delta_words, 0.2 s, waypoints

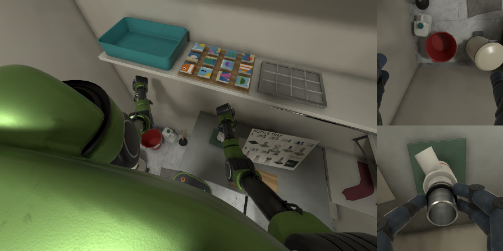R 269 847 388, -3 100 1, -92 -3 40, 32, tips 0 -25 145, 12 24 146, -12 24 146. L -343 830 566, 0 100 0, -45 0 -89, 126, tips 0 75 145, 12 -74 147, -12 -74 147. Base. Camera 1029, 0 89 45, 100 0 0

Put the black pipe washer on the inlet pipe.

R right 1 down 7 tipaway 0 close 15t500509497i500493498m500492498 B500500500
